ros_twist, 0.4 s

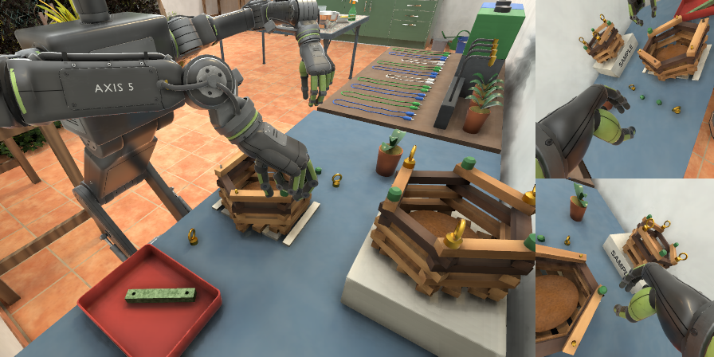R 562 -56 156, 0 0 -100, 87 50 0, 33, tips 15 23 125, 24 71 125, 7 71 125, -10 40 66, -21 39 60. L 426 304 171, -1 -2 -100, -81 58 0, 34, tips 14 -22 124, 24 -71 125, 6 -71 126, -10 -40 66, -21 -39 59. Base. Camera 758 -379 482, -45 64 -62, 83 56 -3

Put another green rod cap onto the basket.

right_twist: {linear: {x: -0.008, y: -0.241, z: 0.010}, angular: {x: 0.00, y: -0.01, z: -0.92}}
right_gripper: {position: 0.033}
right_thumb: {thumb_x: 0.000, thumb_y: 0.000, thumb_z: 0.000}
right_index: {index_x: 0.000, index_y: 0.000, index_z: 0.000}
right_middle: {middle_x: 0.000, middle_y: 0.000, middle_z: 0.000}
right_ring: {ring_x: 0.000, ring_y: 0.000, ring_z: 0.000}
right_little: {little_x: 0.000, little_y: 0.000, little_z: 0.000}
left_twist: {linear: {x: 0.122, y: -0.135, z: -0.170}, angular: {x: 0.02, y: -0.01, z: -0.10}}
left_gripper: {position: 0.035}
left_thumb: {thumb_x: 0.000, thumb_y: 0.000, thumb_z: 0.000}
left_index: {index_x: 0.000, index_y: 0.000, index_z: 0.000}
left_middle: {middle_x: 0.000, middle_y: 0.000, middle_z: 0.000}
left_ring: {ring_x: 0.000, ring_y: 0.000, ring_z: 0.000}
left_little: {little_x: 0.000, little_y: 0.000, little_z: 0.000}
cmd_vel: {linear: {x: 0.000, y: 0.000}, angular: {z: 0.000}}
